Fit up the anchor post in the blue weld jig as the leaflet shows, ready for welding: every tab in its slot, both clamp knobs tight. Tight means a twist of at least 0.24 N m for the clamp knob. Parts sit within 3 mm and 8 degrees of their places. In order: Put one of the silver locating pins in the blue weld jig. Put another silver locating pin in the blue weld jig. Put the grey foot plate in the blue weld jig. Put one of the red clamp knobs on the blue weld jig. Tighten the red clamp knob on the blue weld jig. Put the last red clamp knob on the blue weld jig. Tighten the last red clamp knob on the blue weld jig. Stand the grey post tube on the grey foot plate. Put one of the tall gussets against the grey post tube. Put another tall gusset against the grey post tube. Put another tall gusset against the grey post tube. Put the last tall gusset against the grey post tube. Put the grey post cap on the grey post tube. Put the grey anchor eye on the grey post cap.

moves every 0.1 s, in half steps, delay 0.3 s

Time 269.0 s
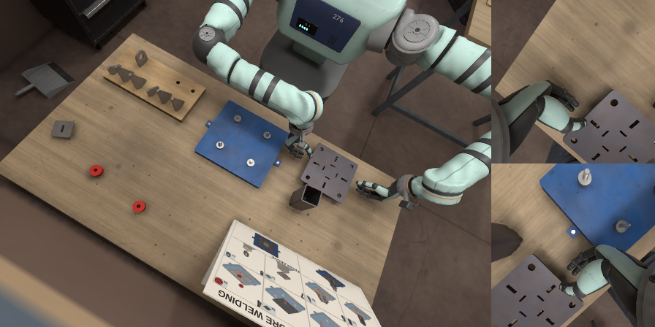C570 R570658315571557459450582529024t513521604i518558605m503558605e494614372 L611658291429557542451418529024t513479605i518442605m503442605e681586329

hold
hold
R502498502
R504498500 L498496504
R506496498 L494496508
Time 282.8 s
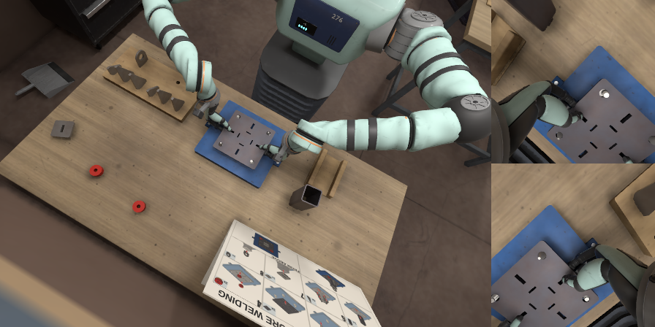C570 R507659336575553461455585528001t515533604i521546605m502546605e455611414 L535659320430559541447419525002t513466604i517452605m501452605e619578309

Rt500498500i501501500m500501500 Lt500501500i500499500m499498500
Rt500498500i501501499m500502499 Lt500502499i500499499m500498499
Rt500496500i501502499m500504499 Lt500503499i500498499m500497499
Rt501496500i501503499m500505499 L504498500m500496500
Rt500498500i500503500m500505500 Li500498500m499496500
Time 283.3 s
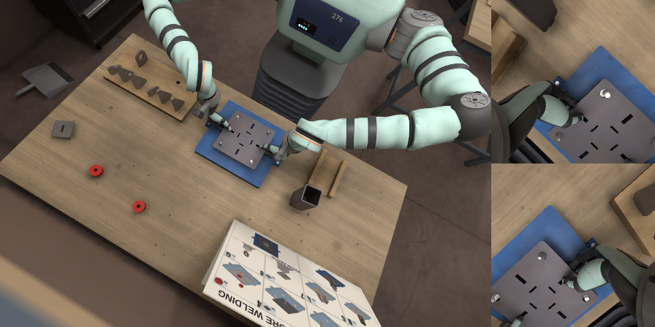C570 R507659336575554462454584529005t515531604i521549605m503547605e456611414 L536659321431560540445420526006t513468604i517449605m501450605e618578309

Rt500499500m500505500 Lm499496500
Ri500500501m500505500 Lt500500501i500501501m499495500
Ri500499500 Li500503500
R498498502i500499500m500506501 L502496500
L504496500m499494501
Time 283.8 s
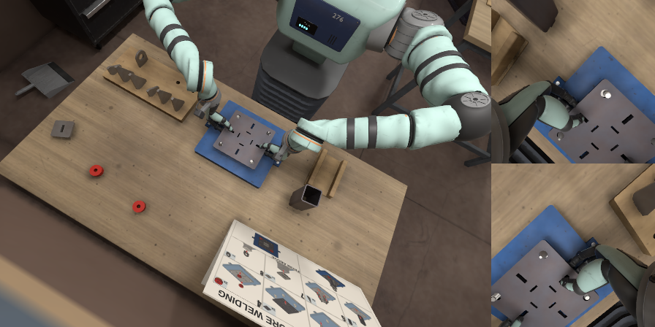C570 R508658336575554462454584529011t515527604i522552605m503549604e456611414 L536659321431560540445420526010t513471603i517447605m501450604e618578309

R496500504
R494500504m499506501 L506498498
R494498506 L508498496
R492498508i500499500 L510498496i500502500
R490498508 L512498498m500494502
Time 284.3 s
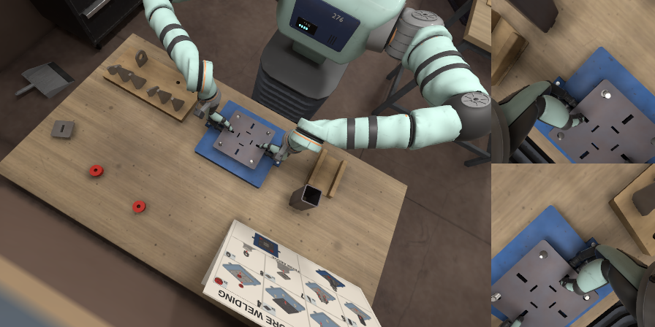C570 R507658336575554462454584529011t515527604i522552605m503550605e456611414 L536658320431560540445420526010t513471604i517448605m501448604e618578309

R490498508m500506501 L510498498
R490500510 L508498498
R490500510 L510500496i500499500
R490500510 L510500496
R488498510 L512500494m499495501
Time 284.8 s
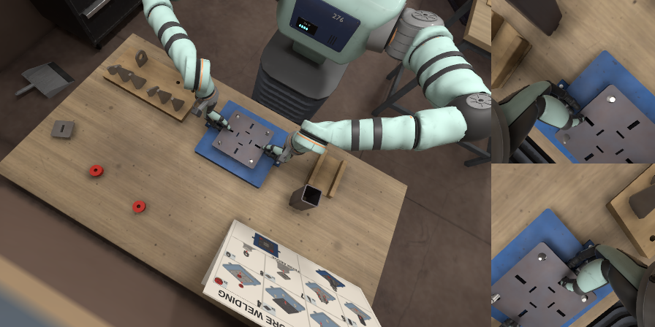C570 R506658337575554462454584529012t515527604i522552605m502551605e455610416 L539658319431560540445420526010t513471604i517450605m501447605e621577309

R484498510 L514500494
R484498510 L516498494
R486496510 L518496492
R490496506 L514498494m499497502
Lm499498501
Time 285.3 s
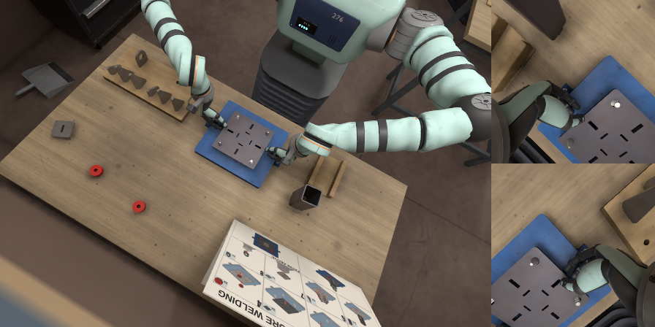C570 R502658340575554462454584529012t515527604i522551605m503552604e454609419 L541658317431560540445420526010t513471604i517449605m501447605e624577309

Rm499503501
L502498500
Rt500499500i500502500m500504501 Lm499499501
R502492504t499493500i498508500m500511501 L502492502t500507500i500494500m500493500
R500480504t499487501i499513501m500518501 L502480502t500513500i500488500m501486500
R498462504t498484500i498516500m501523499 L506464500t500518500i500483500m502484499
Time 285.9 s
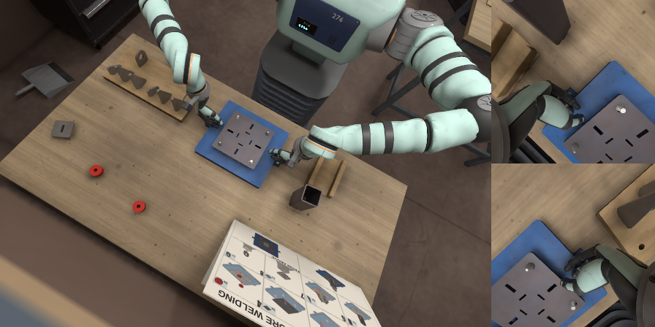C570 R500658340575554462454584529013t515527604i522551605m502553605e453609420 L544658316431561540445421526011t513471604i517449605m500446605e626577309

R498444504t499488500i498512500m502514499 L508450500t500520500i500482500m502485499
R498438504500496502500i497506500m501502500 L512444498496506498500t500519500i500482500m503486500
R494440504498492504500i498502500m500495500 L518448496492512496500m502491500
R490450502496488508500t500498500 L522458494488518496500
R486462500496480514500m500497500 L524466492486520496500
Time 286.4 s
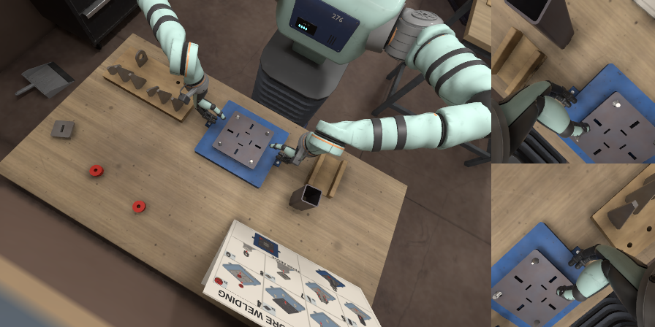C570 R499647341575554462453584528049t513511604i519569605m504575605e453603421 L545648315432561540445421528055t513494605i517427605m502425605e629572311

R484470500494476518500 L524470492484522496500
R486472500494476518500 L526470492484522494500
R486472502494478518500 L528468490484522494500
R484472502494478518500 L526468490486522496500
R484474500494476518500 L526468490486522496500
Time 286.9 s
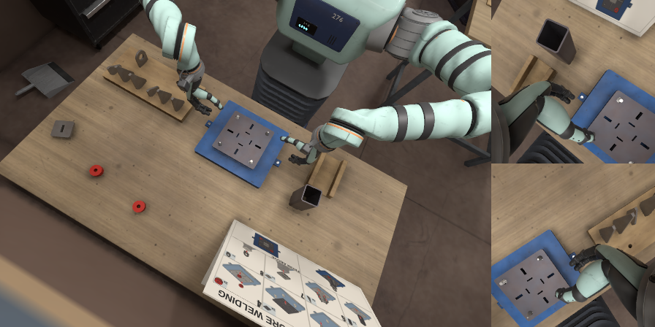C570 R495637341573563473439578514048t513509604i518569605m503570605e453595420 L552639313443570543449429548068t513501604i517421605m503420605e635567313

R486472500494476516500 L528468492484522494500
R488472502494476516500 L526468492484522494500
R488474502494476518500 L524468494484522494500
R486474502496478518500 L524468494484522494500
R486474502494478518500 L526468494484522494500
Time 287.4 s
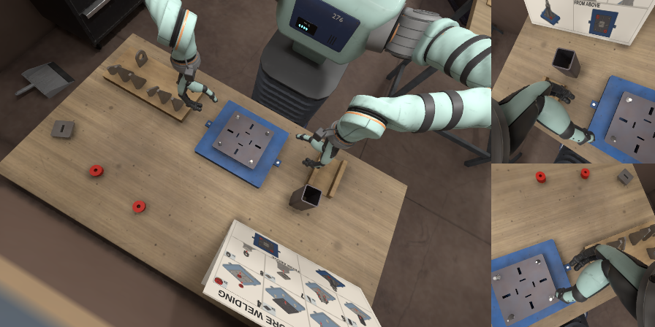C570 R490630341567573485426567494048t513509604i518569605m503570605e454588420 L560631310456579543459439568068t513501604i517421605m503420605e641563316

R486474500494476518500 L526468494486522496500
R488474500494476518500 L526468494486522496500
R488474502494476518500 L526468492484522494500
R488472504494478516500 L526468494484522494500
R486472502494478516500 L524468494484522494500
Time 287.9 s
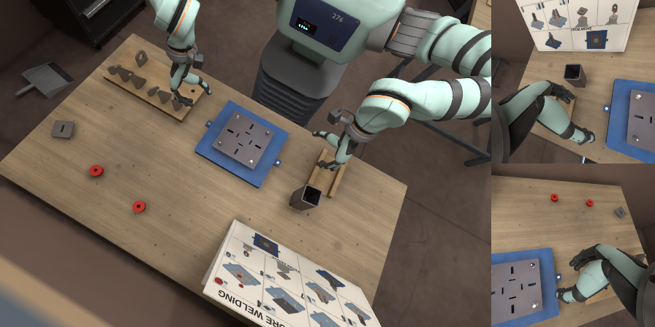C570 R486624342555583495419552474048t513509604i518569605m503570605e455582421 L567623307468586539473452584068t513501604i517421605m503420605e648560319

R486472502494476518500 L526468494484522496500
R488472502494476518500 L526470494486522496500
R488472500494478518500 L526470494486522494500
R488472500494478518500 L528470494484522494500
R488474504494476518500 L528468492484522494500
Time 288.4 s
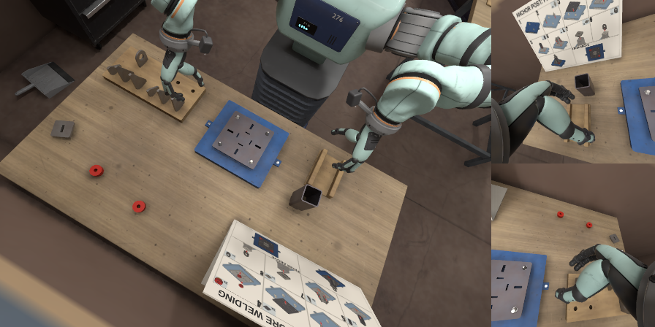C570 R481618342541591501420537452048t513509604i518569605m503570605e456578423 L574615305480593531490467594068t513501604i517421605m503420605e655560323

R488474504494476516500 L526468492486522496500
R486474504494476516500 L524470494486522496500
R484474502494478518500 L526470494484522494500
R486474502494478518500 L526470494484522494500
R488474504494476518500 L526470494484522494500
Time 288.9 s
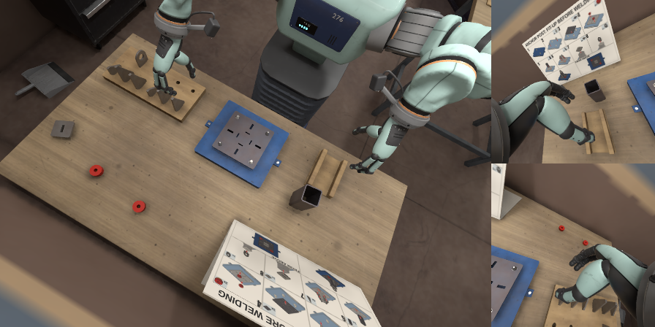C570 R476610342523597504429519432048t513509604i518569605m503570605e456574426 L582607302491598519512482598068t513501604i517421605m503420605e663561326

R488474504494476518500 L526468496484522496500
R490474504494478516500 L526470496486520496500
R490476504496480514500 L526472494486520496500
R492480502496484512500 L522476496488516496500
R494486502496488510500 L514482500492510496500
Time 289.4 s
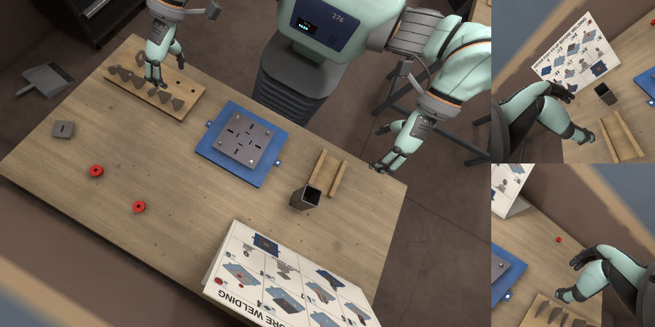C570 R473605343508600502443506418048t513509604i518569605m503570605e456572430 L589600299498600506530495595068t513501604i517421605m503420605e671564330

R496492502 L506490500496506498500
R498496502500498502500
hold
hold
hold
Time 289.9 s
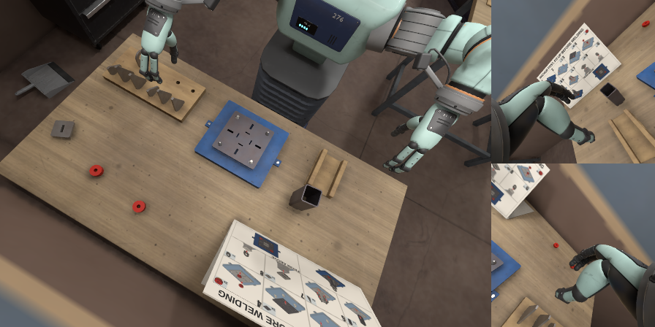C570 R471602342500600500451500413048t513509604i518569605m503570605e456572432 L592596298500600500538500592068t513501604i517421605m503420605e674565332

L502496504
hold
R504498502
hold
hold
hold
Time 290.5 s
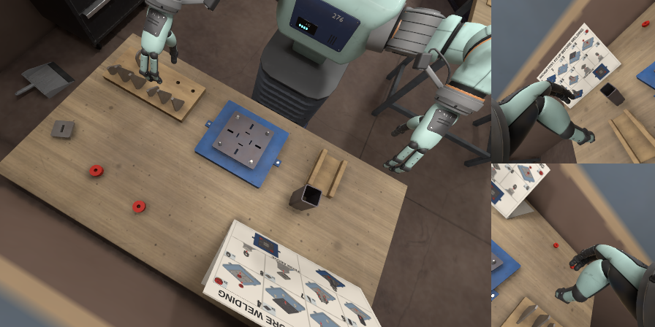C570 R471602342500600500451500413048t513509604i518569605m503570605e456572432 L592596298500600500538500592068t513501604i517421605m503420605e674565332

R498502502 L498504500
R498516500500500498500e494524492 L498518500e492526486
R498534498e490544488 L498532498502500500500e492552478
R498546496502500500500e488556486 L498546496e492564476
R498546498e488552488 L498548498e494562480
R500542500e490550492 L500542502500500500500e496558482
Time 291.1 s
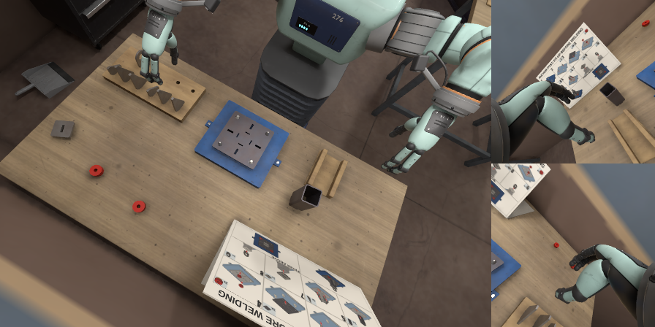C570 R471605342501600500451501413048t513509604i518569605m503570605e455577431 L592599298500600500538500592068t513501604i517421605m503420605e674571330

R502536504e490550490 L502536504e494556482
R502532506e490548490 L502534504e494554484
R502534504e490550488 L502532502e492554482
R502532502e490548488 L500530502e492552482
R500530500e490546488 L500532502e492550484
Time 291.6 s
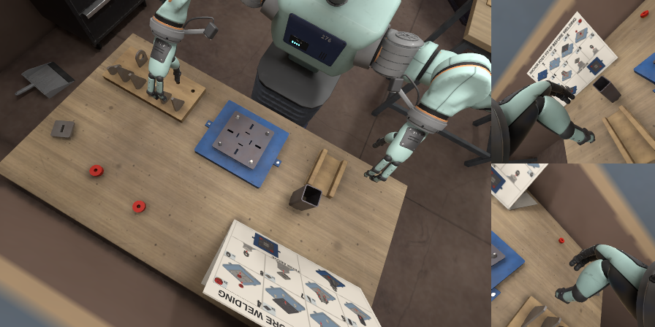C570 R470618342500600501451501413048t513509604i518569605m503570605e452591429 L591613297500600501538499592068t513501604i517421605m503420605e673587325

R500530504e490550488 L502530504e492554482
R504526506e490550488 L504526506e492556482
R504514506e490548486 L504518506e488556480
R504500506498500500500e494530490 L504502508498500500500e490536484
hold
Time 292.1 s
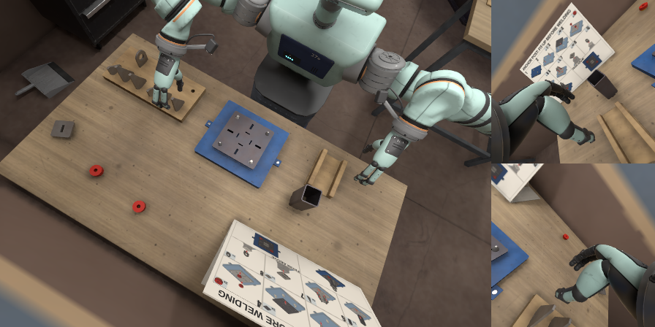C570 R470628342501600501451501413048t513509604i518569605m503570605e449604427 L592622297500600501538499592068t513501604i517421605m503420605e672602321

R502492506
hold
hold
hold
B504495505
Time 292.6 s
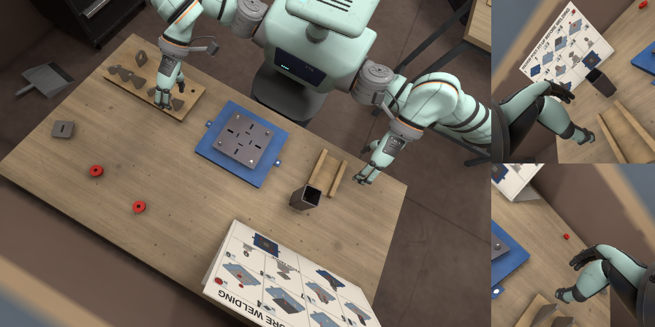C570 R471628343500600500451500413048t513509604i518569605m503570605e448608426 L592623298500600499538501592068t513501604i517421605m503420605e671606320

B513484515
B523473527
B530465535
B533461538
B533462538
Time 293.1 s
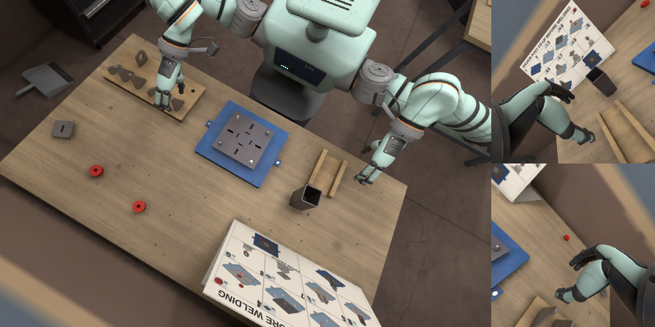C570 R468628336500600500455500411048t513509604i518569605m503570605e440608418 L591623297500600500534501594068t513501604i517421605m503420605e667606322

B528467533
B519476523
B509489511
hold
hold
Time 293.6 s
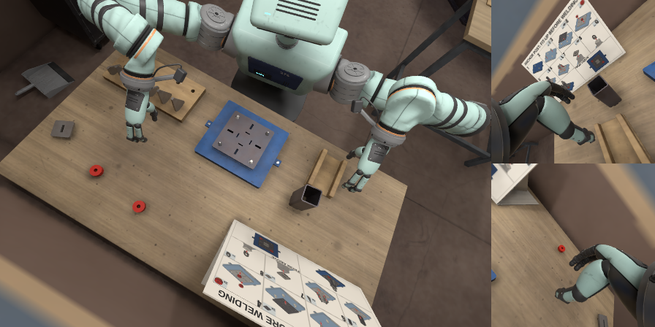C570 R455630316501600500466501406048t513509604i518569605m503570605e419608395 L582624293501600500522500597068t513501604i517421605m503420605e657607328

hold
hold
hold
hold
hold
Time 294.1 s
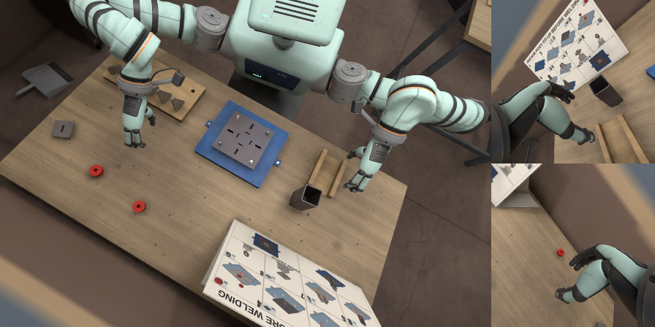C570 R456629315500600500467500406048t513509604i518569605m503570605e419608394 L583624293500600500521500598068t513501604i517421605m503420605e657607328

R500500494t500499500i500501500m500501500
R496508482
R492518468500498500500
R488522458i500501500
R486526452
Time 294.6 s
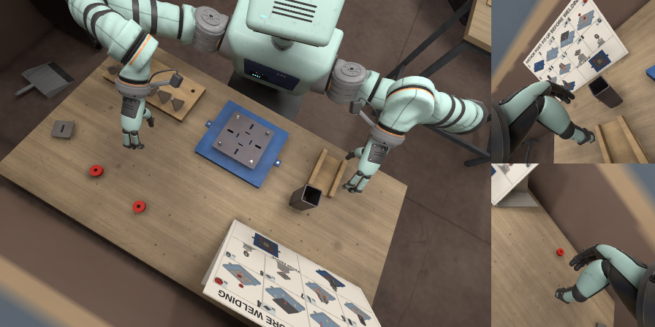C570 R455630314500600500467500406049t513509604i518570605m503570605e419608392 L583624293500600500521500598068t513501604i517421605m503420605e657607328

R488532448498498500500
R490532448
R488532448498498502500
R488532446
R490530444498498500500
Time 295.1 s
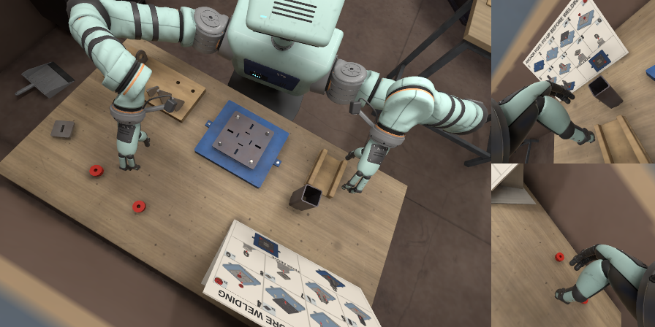C570 R452639299501600501468501405050t513508604i518571605m503570605e420613383 L583624293500600500521500598068t513501604i517421605m503420605e657607328

R490528446498498500500
R488528448498498500500
R488528450
R488528456498498502500
R490520468
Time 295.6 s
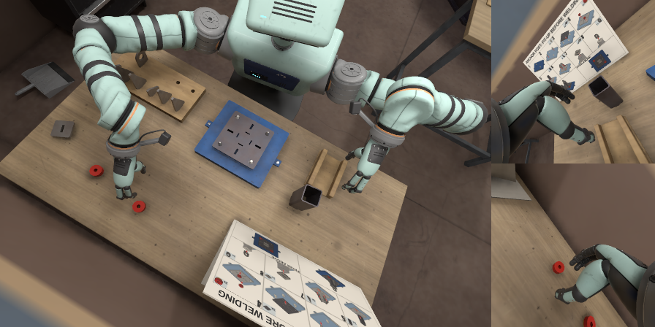C570 R449647285500600501470501405050t513508604i518571605m503570605e423618373 L583624293500600500521500598068t513501604i517421605m503420605e657607328

R494510480
R498504492
hold
hold
hold
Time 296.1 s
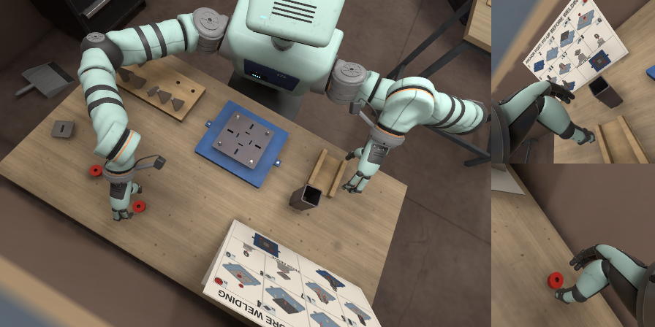C570 R446653275500600501471500404050t513508604i518571605m503570605e426621367 L583624293500600500521500598068t513501604i517421605m503420605e657607328

hold
hold
R498496502
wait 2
R500496502
hold
Rt500503500i500497500m500497500
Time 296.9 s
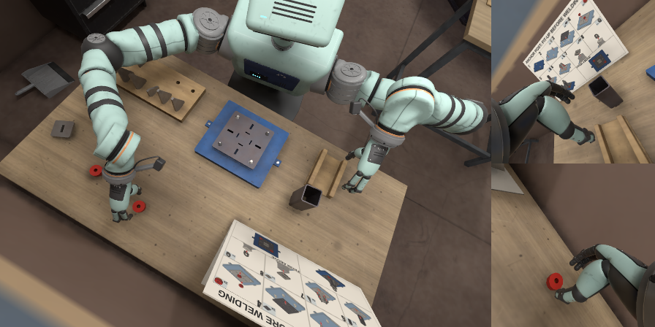C570 R446653275500600500471500404050t513508604i518571605m503570605e426621367 L583624293500600500521500598068t513501604i517421605m503420605e657607328

R502504502t500505500m500499500
R502512502t500514499i500492499m500496499
R500520502t500504500i500498500m500499500
R500528502t500497500i500501500
R502532504
R504532502500498498500
R502522502
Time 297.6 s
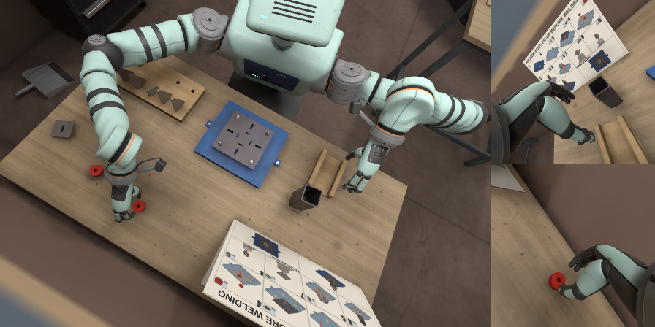C570 R446657275500600500471500404037t513517604i518565605m503568605e425623367 L583624293500600500521500598068t513501604i517421605m503420605e657607328

R500514502
R500506504
hold
hold
hold
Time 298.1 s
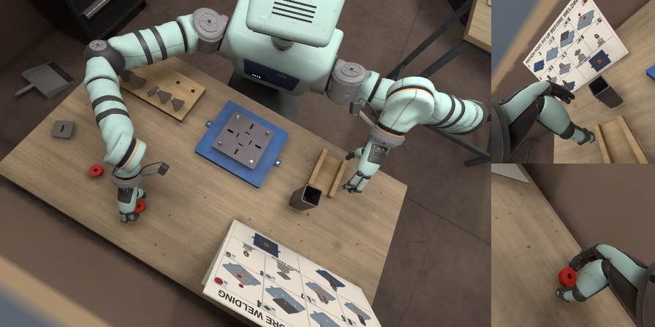C570 R446664275501600500472500404044t513511604i518568605m503568605e425626368 L583624293500600500521500598068t513501604i517421605m503420605e657607328

Rt500506500i500494500m500494500
Rt500511500i500489500m500489500
Rt500502500i500499500m500499500
Rt500508499i500496499m500498499
Rt500498500i500496500m500496500
Ri500496500m500495500
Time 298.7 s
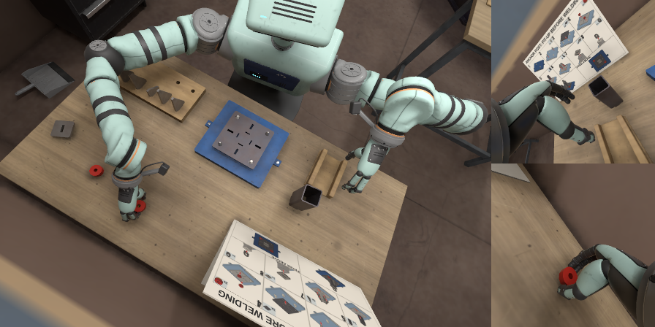C570 R446664275501600500472500404031t513517604i518561605m503561605e425626368 L583624293500600500521500598068t513501604i517421605m503420605e657607328

Rt500499500i500501500m500501500
Rt501509499i500498500m500501500
Rt501516497i499493498m500498499
Rt501519495i499489497m500495498
Rt501516496i499488497m500494498
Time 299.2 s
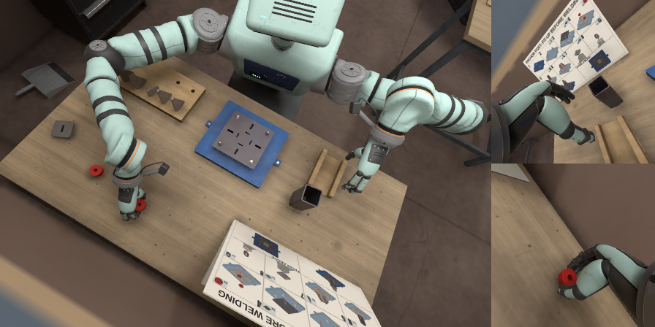C570 R446664275501600500472500404031t513517604i518560605m503561605e425626368 L583624293500600500521500598068t513501604i517421605m503420605e657607328

Rt501517496i500487497m501492498
hold
hold
Rt501518495i499489497m500494498
R502492502
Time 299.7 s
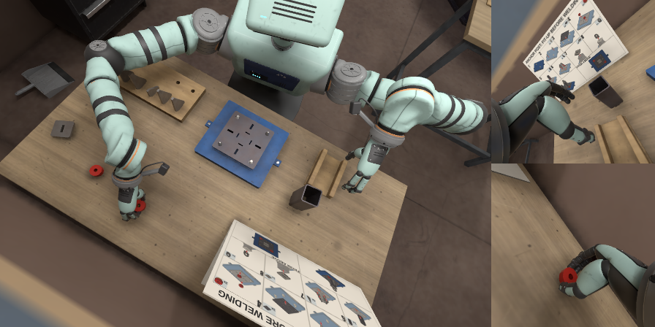C570 R446664275501600500472500404027t513520604i518558605m504560605e425626368 L583624293500600500521500598068t513501604i517421605m503420605e657607328

R502482504
R502468506
R504452508
R508442510
R514440512
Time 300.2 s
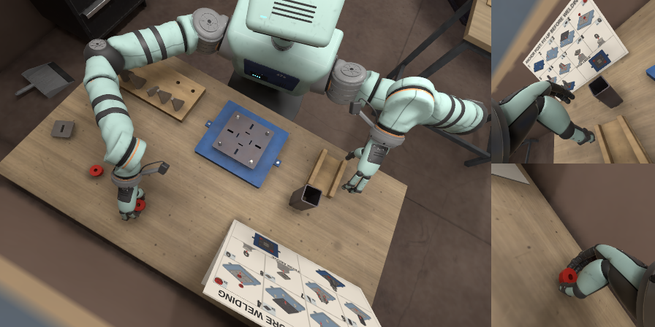C570 R447660276500600500472500404027t513520604i518558605m503560605e425625368 L583624293500600500521500598068t513501604i517421605m503420605e657607328

R524448516500498500500
R536462520500492500500
R546478522500486500500
R556488524500484500500
R562492524500484500500
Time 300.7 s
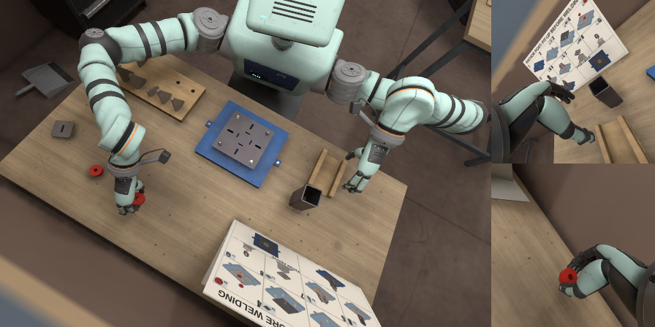C570 R452648279500600500475500403027t513520604i518558605m503560605e426618368 L583624293500600500521500598068t513501604i517421605m503420605e657607328

R564494524500484500500
R566496526502484500500
R564496530502484500500
R562494530500484498500
R560494528500484498500
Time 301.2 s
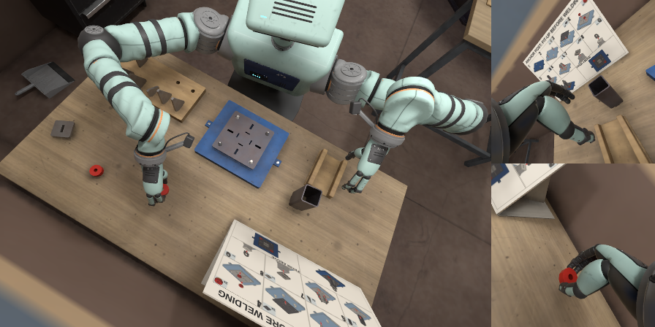C570 R469646285500600500490500401027t513520604i518558605m503560605e427616367 L583624293500600500521500598068t513501604i517421605m503420605e657607328

R560494526500484500500e512506480
R562494528500484500500
R562496528502484500500
R564494526500484500500
R564494526500484498500
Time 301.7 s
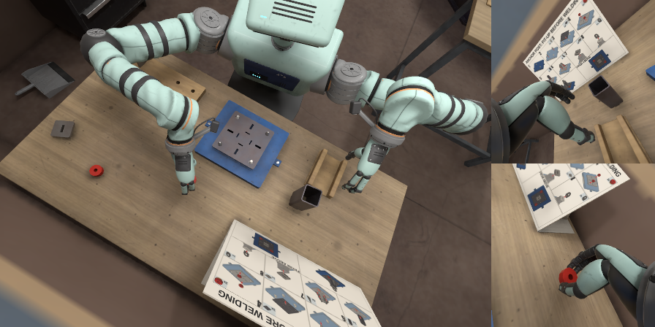C570 R486646293499600500505500400027t513520604i518558605m503560605e429616364 L583624293500600500521500598068t513501604i517421605m503420605e657607328

R564496526500484498500
R564496526500484500500
R564498528500484500500
R562498528500484498500
R562498526500484498500
